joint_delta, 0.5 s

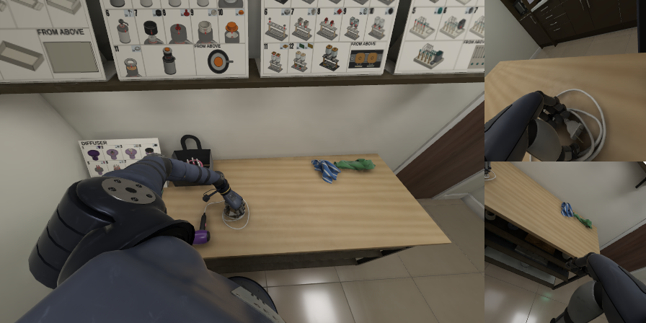R joints -20 119 -49 112 -121 -25 -157, 313 -482 282, 0 0 -100, 87 50 0, 96, tips 15 -12 123, 21 106 124, 4 106 125, -13 107 122, -28 104 102. L joints 35 49 -84 61 -51 45 70, 377 310 16, -6 -1 -100, -5 100 -1, 45, tips 15 -17 124, 22 -78 126, 3 -77 125, -12 -71 122, -28 -74 109. Torso joints 937. Base. Head 37 49. Camera 112 47 846, 53 40 -75, 61 -80 0

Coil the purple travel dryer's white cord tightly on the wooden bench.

R501500500501500501500500t500500500 L550436469401440648367499t500499500i500501500m500499500r500500500l500501500 B500500500
